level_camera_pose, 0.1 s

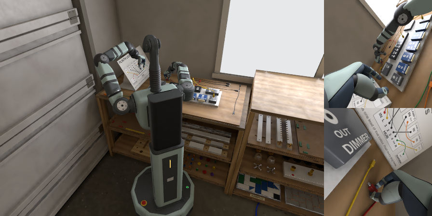R 26 971 1829, 12 98 16, -80 0 60, 1, tips 12 30 105, 13 50 105, 5 37 56, -8 34 50. L -173 687 1503, 0 100 -1, -59 -1 -81, 13, tips 13 -21 104, 13 -57 105, 5 -37 62, -9 -34 55. Base. Camera 996, -2 58 81, 100 3 0
R507743707512598516420500560001t500500500i500500500m500500500r500500500 L457672626500600499441499419013t500500500i500500500m500500500r500500500 B500500500

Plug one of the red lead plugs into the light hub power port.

R507742707514598514429500570000t502505499i501496499m500501499r500501499 Lt500501500
